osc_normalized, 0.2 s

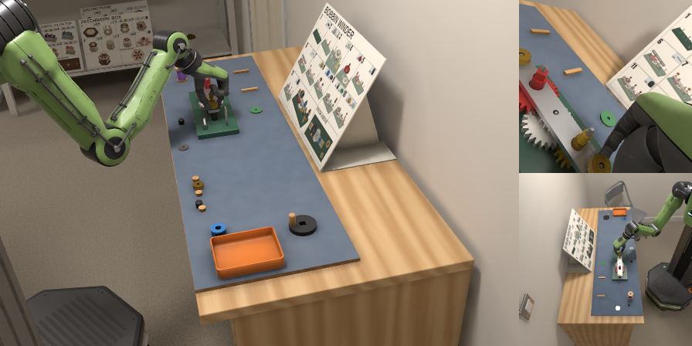R 541 -216 76, -1 -1 -100, 98 -21 -1, 10, tips 15 29 124, 16 62 125, 7 45 69, -10 41 63. Base. Camera -373 -1304 780, 58 60 -55, 68 -73 -6

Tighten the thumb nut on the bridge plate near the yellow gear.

[0.000, 0.000, 0.000, 0.000, 0.000, 0.000, 0.72, -0.004, -0.055, 0.010, -0.005, 0.054, 0.009, 0.000, 0.000, 0.000, 0.000, 0.000, 0.000, 0.000, 0.000, 0.000]
